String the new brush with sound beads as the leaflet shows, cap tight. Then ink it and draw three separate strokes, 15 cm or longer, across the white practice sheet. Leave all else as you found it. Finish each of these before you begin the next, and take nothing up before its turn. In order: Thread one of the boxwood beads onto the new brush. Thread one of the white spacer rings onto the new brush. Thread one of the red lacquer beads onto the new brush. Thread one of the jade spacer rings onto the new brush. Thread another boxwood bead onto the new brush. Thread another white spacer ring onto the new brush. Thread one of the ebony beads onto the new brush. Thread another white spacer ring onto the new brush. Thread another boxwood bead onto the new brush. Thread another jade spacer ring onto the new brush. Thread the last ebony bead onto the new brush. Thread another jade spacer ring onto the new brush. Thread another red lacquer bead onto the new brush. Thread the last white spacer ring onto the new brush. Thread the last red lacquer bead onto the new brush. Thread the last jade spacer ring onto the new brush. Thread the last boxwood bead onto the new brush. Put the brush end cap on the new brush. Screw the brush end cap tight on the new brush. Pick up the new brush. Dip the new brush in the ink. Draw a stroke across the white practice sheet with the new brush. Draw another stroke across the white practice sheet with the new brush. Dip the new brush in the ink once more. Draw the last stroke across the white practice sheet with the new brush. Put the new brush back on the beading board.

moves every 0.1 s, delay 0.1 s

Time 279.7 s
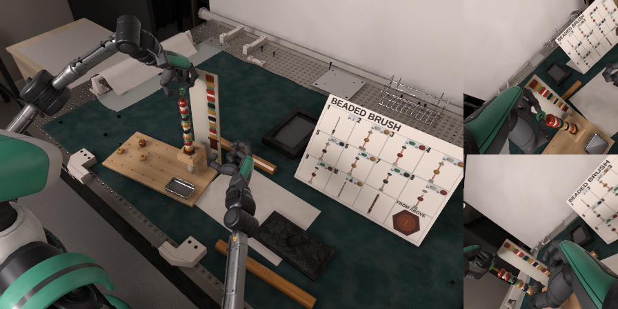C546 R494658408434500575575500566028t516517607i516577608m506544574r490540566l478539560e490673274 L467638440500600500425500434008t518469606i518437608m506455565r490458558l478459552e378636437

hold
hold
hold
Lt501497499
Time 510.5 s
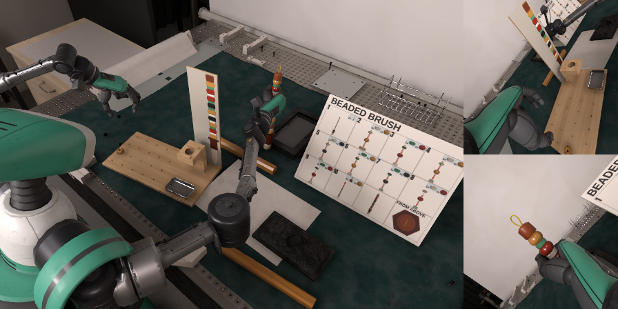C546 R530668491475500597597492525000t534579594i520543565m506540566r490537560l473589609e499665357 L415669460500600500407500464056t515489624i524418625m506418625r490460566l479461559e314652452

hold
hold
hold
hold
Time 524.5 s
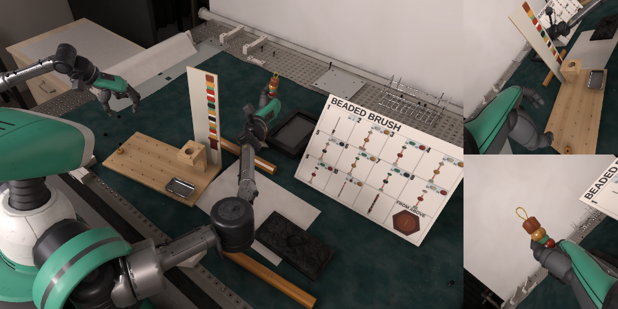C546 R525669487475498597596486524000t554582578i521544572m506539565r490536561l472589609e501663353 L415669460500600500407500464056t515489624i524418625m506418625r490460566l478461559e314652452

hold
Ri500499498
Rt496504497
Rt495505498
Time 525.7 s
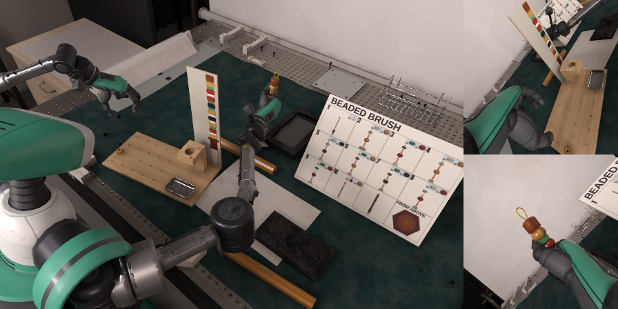C546 R525669487475498597596486524000t554584579i520544573m506540565r490537559l472589609e501663353 L415669460500600500407500464056t515489624i524418625m506418625r490460566l479461559e314652452

Rt494505494
Rt495504495
Rt496504496i500499499
hold
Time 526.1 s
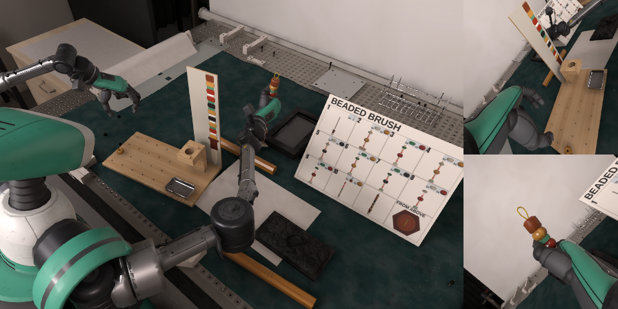C546 R525669487475498597596486524000t554586577i521545573m506540566r490537559l472589609e501663353 L415669460500600500407500464056t515489624i524418625m506418625r490460566l479461559e314652452

Rt496503498
hold
hold
hold
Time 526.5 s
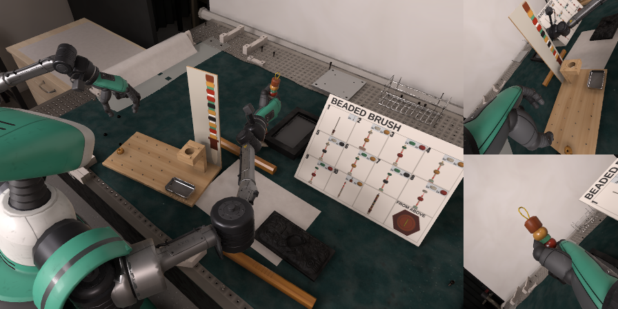C546 R525669487475498597596486524000t554586577i521545574m506540565r490537559l472589609e501663353 L415669460500600500407500464056t515489624i524418625m506418625r490460566l479461559e314652452

Rt496502497i500499499
hold
hold
hold
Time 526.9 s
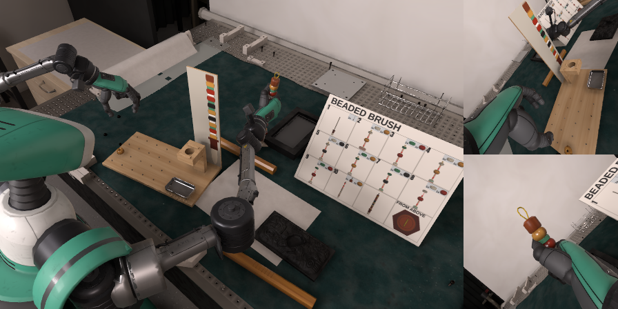C546 R525669487475498597596486524000t554585577i521546575m506539565r490536560l472589609e501663353 L415669460500600500407500464056t515489624i524418625m506418625r490460566l479461559e314652452

hold
Rt495504497
hold
Rt495504497
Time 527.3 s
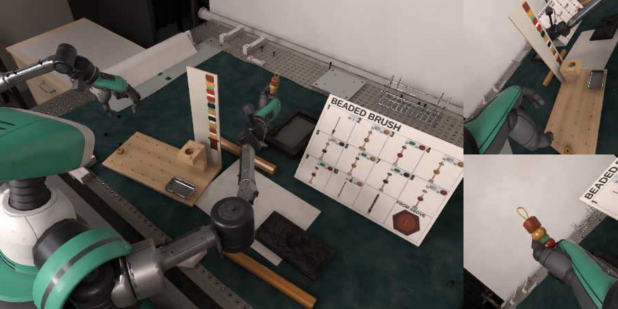C546 R525669487475498597596486524000t557582580i521547575m506538566r490535561l472589609e501663353 L415669460500600500407500464056t515489624i524418625m506418625r490460566l478461559e314652452

Rt493505497
Rt492505497r500502497
Rm499503498
Rt493504495r500502498
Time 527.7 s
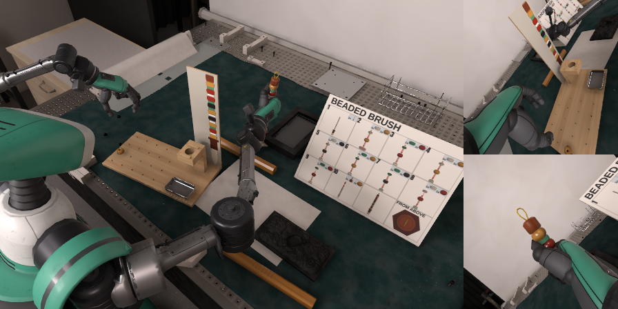C546 R525669487475498597596486524000t556583581i521546575m506539565r490537560l472589609e501663353 L415669460500600500407500464056t515489624i524418625m506418625r490460566l478461559e314652452

Rt494505494
Rt493505495r500502498
Rt495504497
Rt495504497i500499499
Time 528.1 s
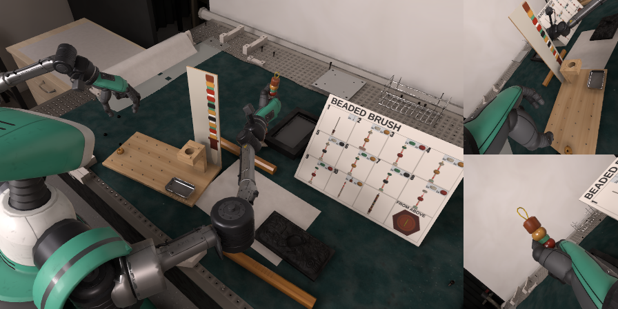C546 R525669487475498597596486524000t555584579i521546575m506539565r491537560l472589609e501663353 L415669460500600500407500464056t515489624i524418625m506418625r490460566l479461559e314652452

Rt495504496
Rt494504495
Rt495504495
hold
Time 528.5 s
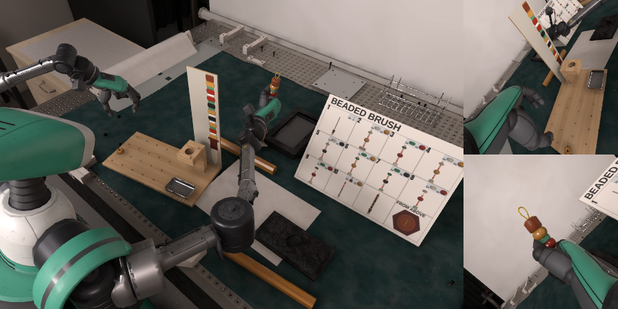C546 R525669487475498597596486524000t554585577i521547576m506539565r491537560l472589609e501663353 L415669460500600500407500464056t515489624i524418625m506418625r490460566l479461559e314652452

Rt496503497
Rt495503498r499501498
Rr499502497
Ri500498498
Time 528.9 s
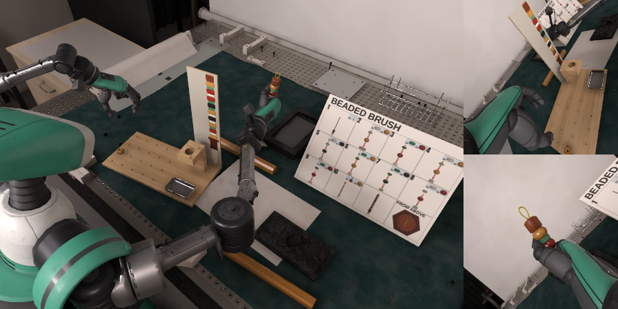C546 R525669487475498597596486524000t554585578i521547576m506539565r490536561l472589609e501663353 L415669460500600500407500464056t515489624i524418625m506418625r490460566l479461559e314652452

hold
Rt494504497
Rr500502497
Rt496503497r500501498
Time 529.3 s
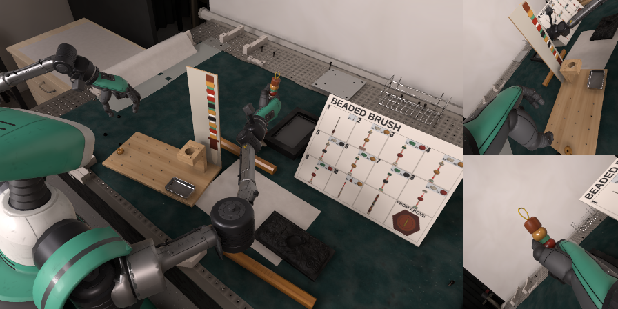C546 R525669487475498597596486524000t556583581i522548577m506538565r490536561l472589609e501664353 L415669460500600500407500464056t515489624i524418625m506418625r490460566l478461559e314652452

Rt494504496i499498498r500502498
Rt496503496
Rt494504496
Rt496504496
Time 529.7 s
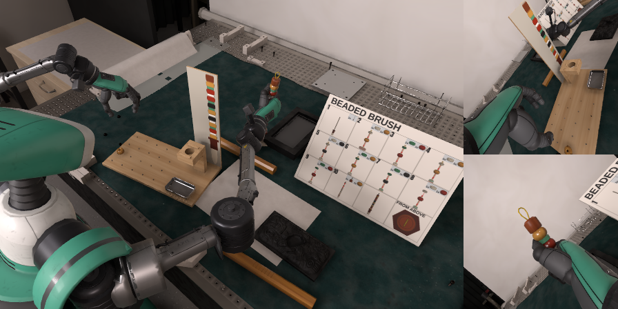C546 R525669487475498597596486524000t554584579i521548577m506539565r491536561l472589609e501664353 L415669460500600500407500464056t515489624i524418625m506418625r490460566l478461559e314652452

Ri500498498
Rt496503497r499502497
hold
Rt495503497r499502496
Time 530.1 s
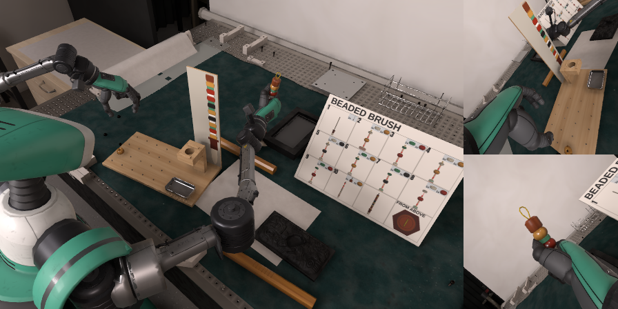C546 R525669487475498597596486524000t554584579i521548577m506539565r490537560l472589609e501663353 L415669460500600500407500464056t515489624i524418625m506418625r490460566l478461559e314652452

Rt494504497r500502497
Rt496503497
Rt494504496r500502497
hold
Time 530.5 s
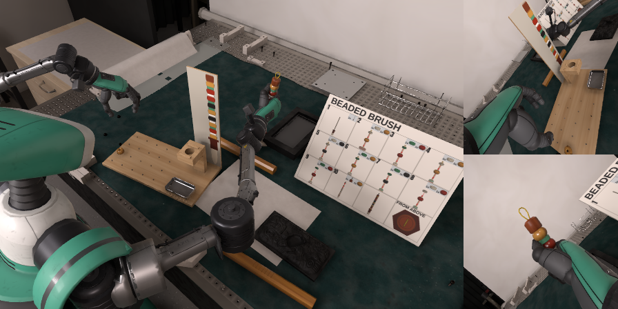C546 R525669487475498597596486524000t554584579i521548577m506539565r490536560l472589609e501664353 L415669460500600500407500464056t515489624i524418625m506418625r490460566l479461559e314652452

Rt496503497r500502497
Rt495504497r499502496
Rt496504497r499502497
Rt495504496r499503497
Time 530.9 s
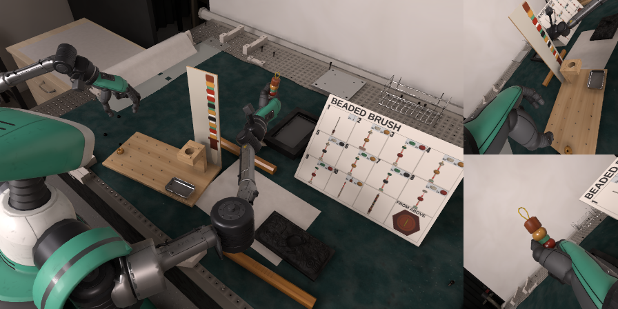C546 R525669487475498597596486524000t554584579i521548577m506539565r490536560l472589609e501664353 L415669460500600500407500464056t515489624i524418625m506418625r490460566l479461559e314652452

Rt496503498
Rt497502498
Rt496503497
Rt496503497
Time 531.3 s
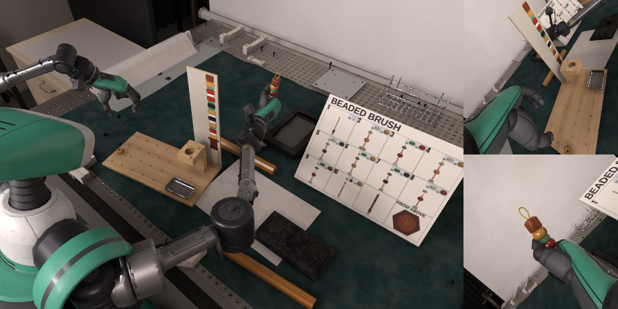C546 R525669487475498597596486524000t554584579i521548577m506538565r490537561l472589609e501664353 L415669460500600500407500464056t515489624i524418625m506418625r490460566l478461559e314652452

Rt495504497r500502497
Rt496503497r500501498
Rt496503497
hold
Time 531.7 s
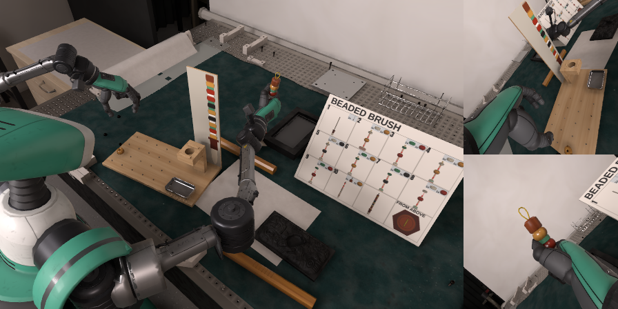C546 R525669487475498597596486524000t553585578i521548577m506539565r490537560l472589609e501664353 L415669460500600500407500464056t515489624i524418625m506418625r490460566l479461559e314652452

Rt497503497
hold
hold
Rt496503497
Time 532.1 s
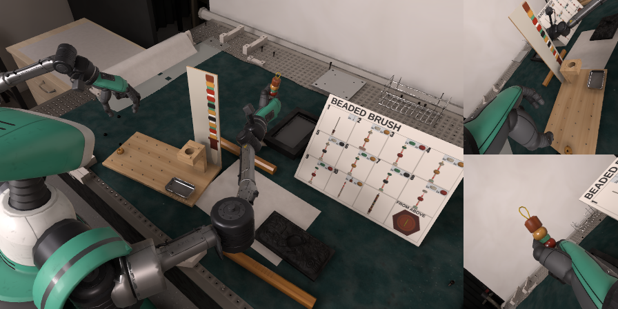C546 R525669487475498597596486524000t555585578i521548577m506539565r490537560l472589609e501663353 L415669460500600500407500464056t515489624i524418625m506418625r490460566l479461559e314652452

Rt495503496
Rt493504496
Rt493504497
Rr500502497
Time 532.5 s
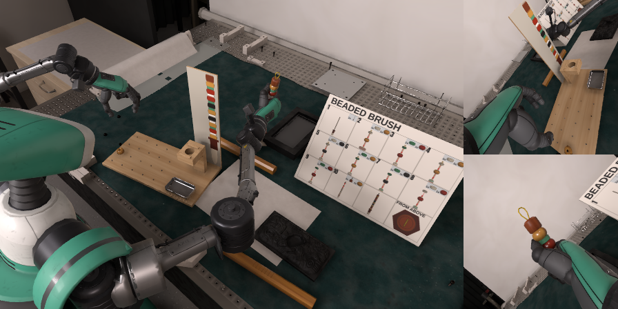C546 R525669487475498597596486524000t555584579i521548577m506538565r490536560l472589609e501664353 L415669460500600500407500464056t515489624i524418625m506418625r490460566l478461559e314652452

Rt494504496r500502497
Rt495503497r500502498
Rt496503498
hold
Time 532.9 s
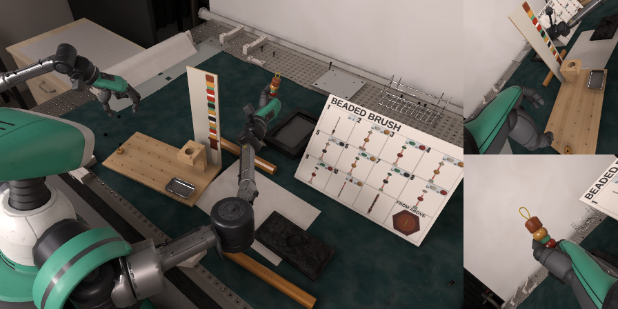C546 R525669487475498597596486524000t552585579i521548577m506539565r490537560l472589609e501664353 L415669460500600500407500464056t515489624i524418625m506418625r490460566l479461559e314652452

Rt498502499
Rt497502498r500502497
hold
hold
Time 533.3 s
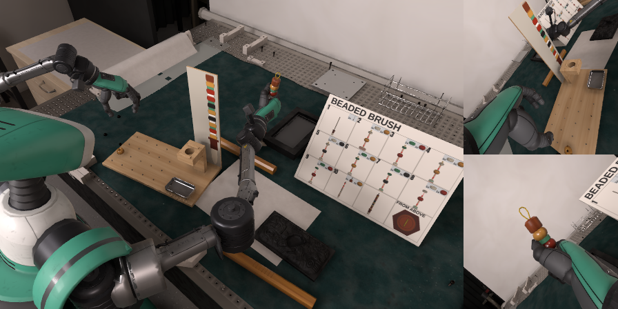C546 R525669487475498597596486524000t554584580i521548577m506539565r490537560l472589609e501664353 L415669460500600500407500464056t515489624i524418625m506418625r490460566l479461559e314652452

hold
hold
Rr500501499
hold
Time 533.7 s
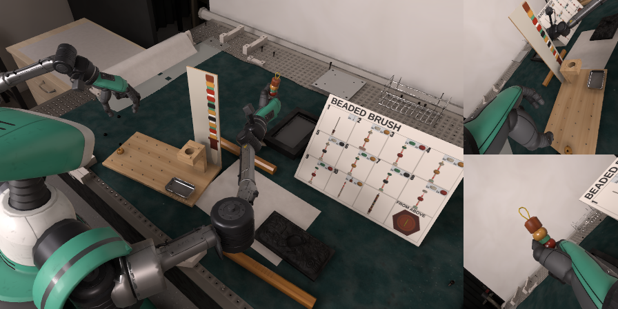C546 R525669487475498597596486524000t554584580i521548577m506539565r491536561l472589609e501664353 L415669460500600500407500464056t515489624i524418625m506418625r490460566l478461559e314652452

Rr499502497
hold
hold
hold
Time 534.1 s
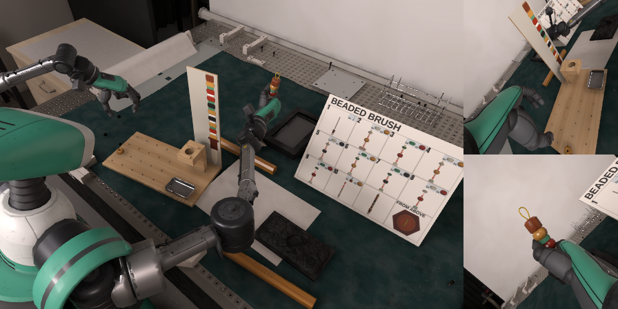C546 R525669487475498597596486524000t554584580i521548577m506539565r490536560l472589609e501664353 L415669460500600500407500464056t515489624i524418625m506418625r490460566l478461559e314652452

hold
Rr500501498
hold
hold
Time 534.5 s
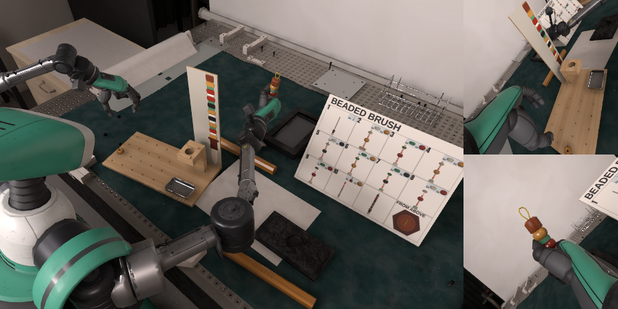C546 R525669487475498597596486524000t554584580i521548577m506539564r490536560l472589609e501664353 L415669460500600500407500464056t515489624i524418625m506418625r490460566l479461559e314652452

hold
Rr500502497
hold
hold
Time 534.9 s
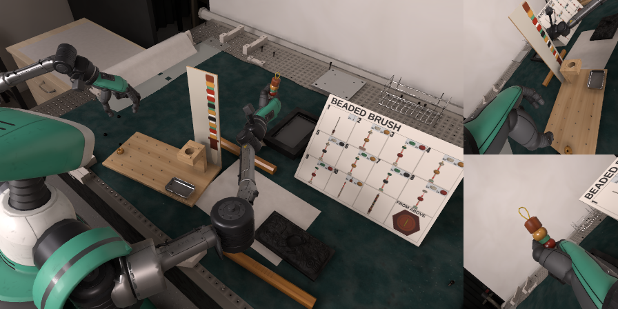C546 R525669487475498597596486524000t555582581i521548577m506538565r491536562l472589609e501664353 L415669460500600500407500464056t515489624i524418625m506418625r490460566l478461559e314652452

Rr499503496
hold
hold
Rr500501499
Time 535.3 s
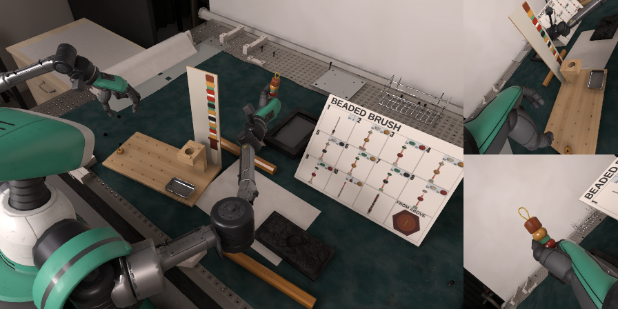C546 R525669487475498597596486524000t553584580i521548577m506539564r490537560l472589609e501663353 L415669460500600500407500464056t515489624i524418625m506418625r490460566l479461559e314652452

Rr500501499
hold
hold
hold
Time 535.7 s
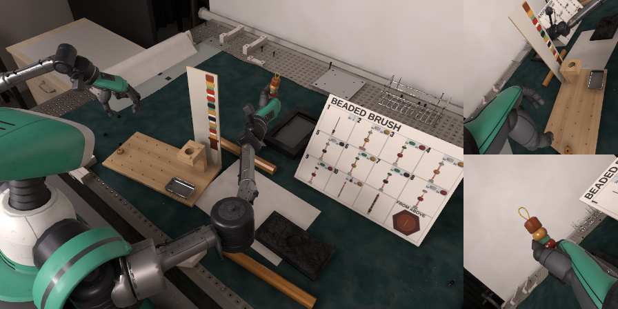C546 R525669487475498597596486524000t554584580i521548577m506539565r490536561l472589609e501663353 L415669460500600500407500464056t515489624i524418625m506418625r490460566l479461559e314652452

Rr500502497
hold
hold
hold
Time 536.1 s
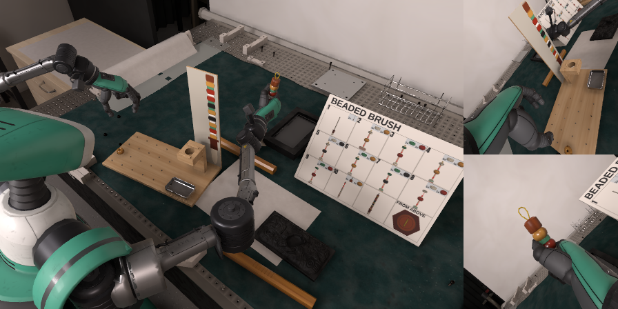C546 R525669487475498597596486524000t555583581i521548577m506539565r491536561l472589609e501663353 L415669460500600500407500464056t515489624i524418625m506418625r490460566l478461559e314652452

Rt495503497
hold
Rt497502498r500501499
hold
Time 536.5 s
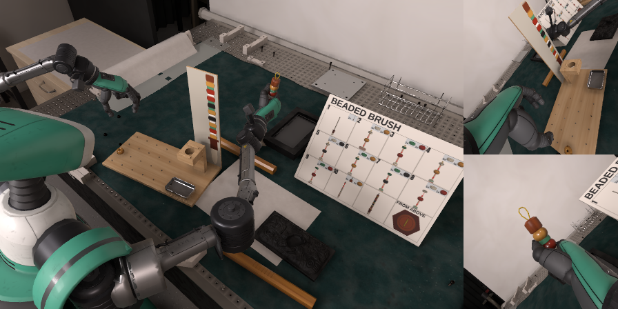C546 R525669487475498597596486524000t553584580i521547576m506539564r490537560l472589609e501663353 L415669460500600500407500464056t515489624i524418625m506418625r490460566l479461559e314652452

hold
hold
hold
hold
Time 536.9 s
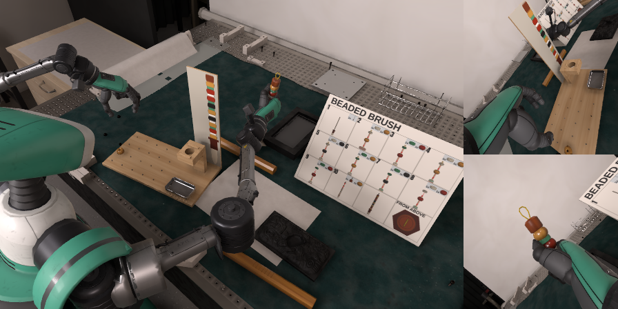C546 R525669487475498597596486524000t554583580i521548577m506539565r491536561l472589609e501664353 L415669460500600500407500464056t515489624i524418625m506418625r490460566l478461559e314652452

hold
Rr499502497
hold
R500499500r500501499
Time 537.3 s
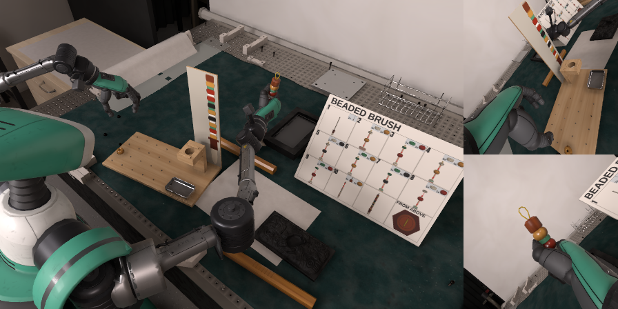C546 R525669487475498597596486524000t554584580i521548577m506539565r490537559l472589609e501664353 L415669460500600500407500464056t515489624i524418625m506418625r490460566l479461559e314652452

R500496500t496503497r500501499
R500492500t496502498
R499487499r500501498
R498483498t498502499
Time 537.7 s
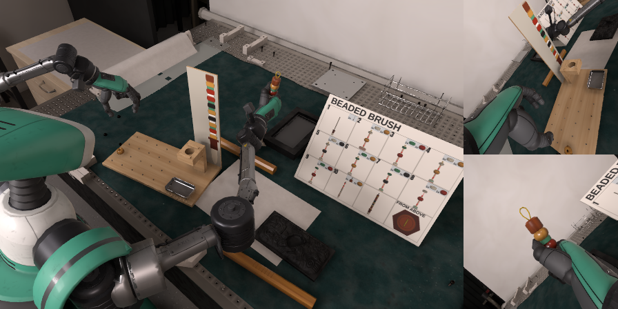C546 R525665487475497597596486524000t552585579i521547576m506540565r490536560l472589609e502662353 L415669460500600500407500464056t515489624i524418625m506418625r490460566l479461559e314652452

R499481497
R499481497r500502497
R499481497
R499483498
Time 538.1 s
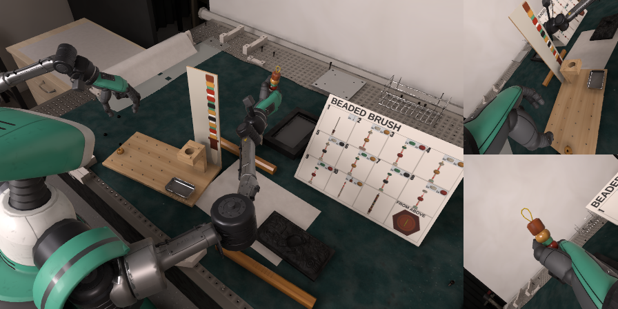C546 R525659486475497597596486524000t552585579i521547576m506540565r490536561l472589609e502657351 L415669460500600500407500464056t515489624i524418625m506418625r490460566l479461559e314652452

R499489499
Rr500503496
Rt498501498
hold
